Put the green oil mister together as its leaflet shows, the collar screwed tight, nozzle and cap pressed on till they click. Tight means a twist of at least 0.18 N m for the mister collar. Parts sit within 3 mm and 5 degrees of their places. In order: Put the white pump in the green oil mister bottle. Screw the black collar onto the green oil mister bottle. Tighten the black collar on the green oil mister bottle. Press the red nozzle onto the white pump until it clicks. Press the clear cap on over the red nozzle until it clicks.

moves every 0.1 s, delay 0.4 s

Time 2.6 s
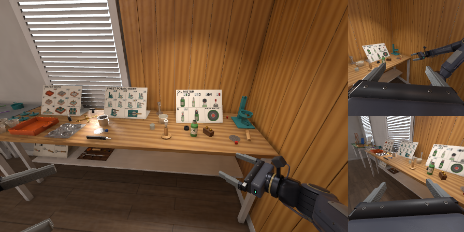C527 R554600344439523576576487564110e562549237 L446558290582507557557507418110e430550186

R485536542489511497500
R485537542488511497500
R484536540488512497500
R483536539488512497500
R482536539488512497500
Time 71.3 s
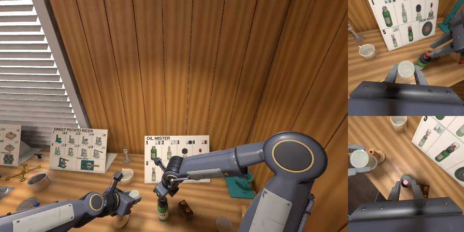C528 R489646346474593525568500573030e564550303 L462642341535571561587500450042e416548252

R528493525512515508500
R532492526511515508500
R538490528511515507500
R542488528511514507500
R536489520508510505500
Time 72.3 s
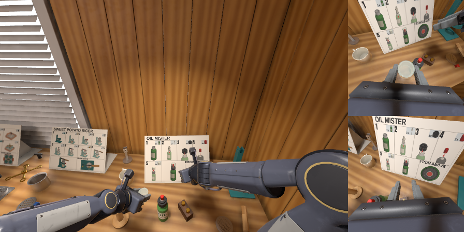C528 R516638367475572565593500536030e563543281 L470641342535571561587500450042e424546255

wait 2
L509500502
L520501505
L528501507
L531501508500500500500
R500499499 L531502508
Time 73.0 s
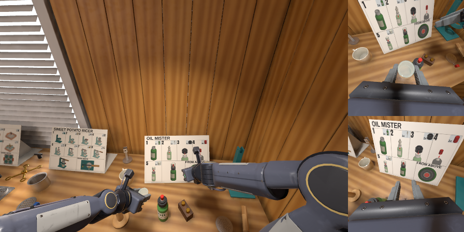C528 R519637368475571566594501534030e563543279 L470641342535571561587500450042e424546255

L529505507
L520509504
L511514501
L503515500
L500515499
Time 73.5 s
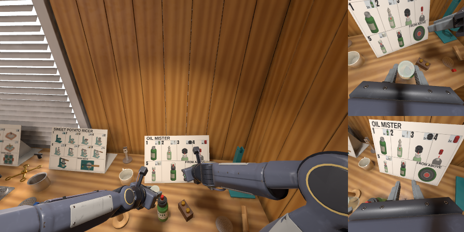C528 R519637368475571566594500534030e563543279 L483642346535572560587500450042e436546260

L500513498
L500510498e499505508
L499509498
L499507498
L499505499
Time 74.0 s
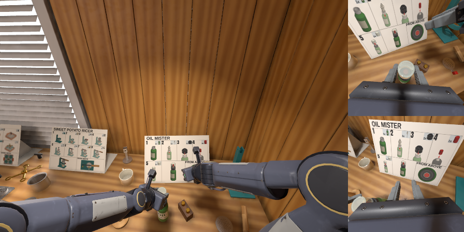C528 R519637368475571566594500534030e563543279 L489649347535572560587500450042e440549267

L500503499
L500502499
hold
hold
hold
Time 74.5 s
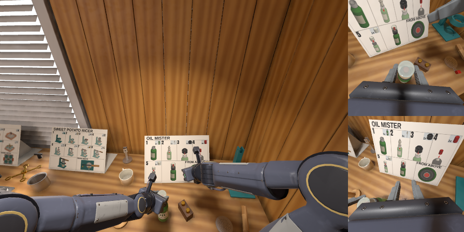C528 R519637368475571566594501534030e563543279 L488653347535572560587500450042e439551271

L500502499
L500504499
L499506498
L499508498
hold
hold
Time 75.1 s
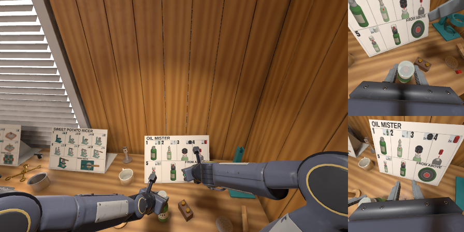C528 R519637368475571566594500534030e563543279 L489654347535572561587500450042e439551272

hold
L499504499499500500516
L499501499
L500500499
hold
hold
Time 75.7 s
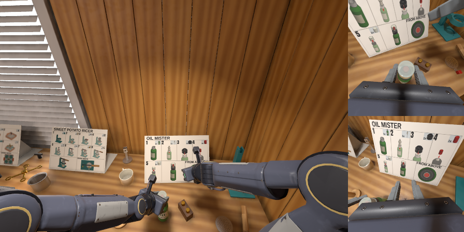C527 R519637368475571566594500534030e563543280 L489655348535571561587500450042e438552273

hold
hold
L499499498
hold
hold
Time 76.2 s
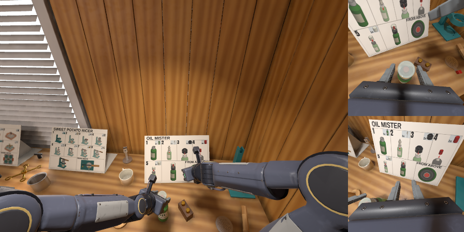C528 R519637368475571566594501534030e563543279 L489655347535571561587500450058e438552272

hold
L495490491
L490480483500500500519
L485471475
L481469474
L471469476
L463471480
L464478485
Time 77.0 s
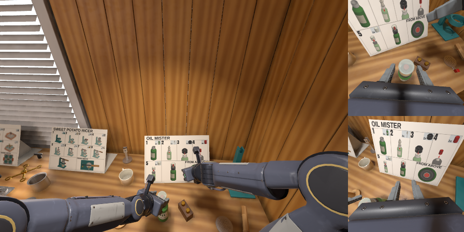C528 R519637368475571566594501534030e563543279 L487651344535571561587500450058e437549267

L473485490
L485492495
hold
hold
hold
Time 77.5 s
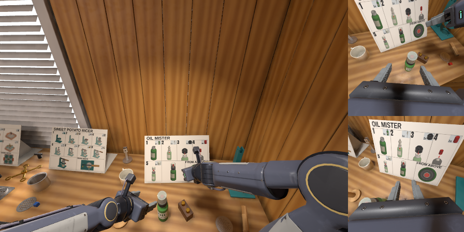C527 R519637368475571566594501534030e563543279 L472637334535571561587500450077e426542246

hold
hold
hold
hold
hold
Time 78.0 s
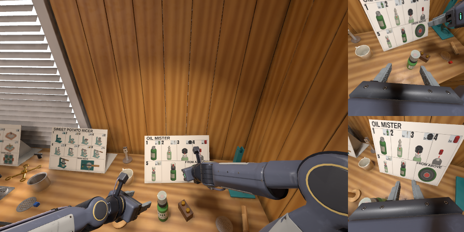C528 R519637368475571566594500534030e563543279 L468635333535571560587500450077e424542242

hold
hold
hold
hold
hold
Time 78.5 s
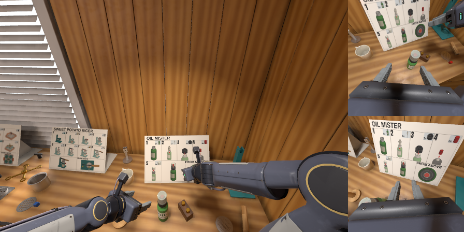C528 R519637368475571566594500534030e563543279 L468635333535571561587500450077e424542242

hold
hold
hold
hold
hold
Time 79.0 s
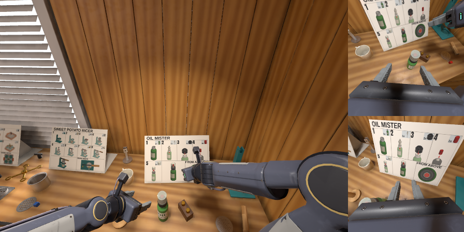C528 R519637368475571566594500534030e563543279 L468635333535571561587500450077e424542242

done
